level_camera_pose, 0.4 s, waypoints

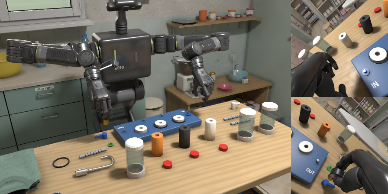R -174 464 945, 0 100 0, 44 0 -90, 11, tips 15 33 124, 24 58 126, 7 58 125, -10 43 56, -22 41 51. L 229 482 1103, 0 100 0, -41 0 91, 26, tips 16 -18 107, 16 -73 108, 7 -44 74, -10 -40 66, -22 -39 60. Camera 576, -1 39 92, 100 3 0
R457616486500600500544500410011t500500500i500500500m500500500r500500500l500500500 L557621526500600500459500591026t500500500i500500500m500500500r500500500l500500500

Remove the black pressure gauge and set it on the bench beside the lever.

R439618476500600500544500410000t502521492i498488496m499490496 L545626521500600501459499591019t500494498i500505499m501500500r500500499l500500499
